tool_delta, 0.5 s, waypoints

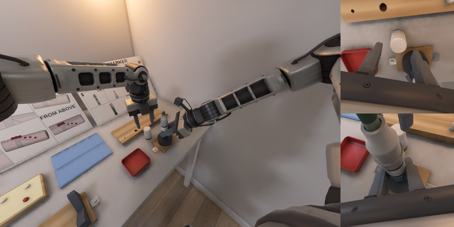R -26 360 338, -78 62 13, 16 -1 99, 27. L -108 332 360, 0 100 0, 88 0 48, 50. Base. Head -20 38. Camera 428, 0 62 79, 100 0 0

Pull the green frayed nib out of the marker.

R500498501501500500473 L484517395500500500495 B500500500
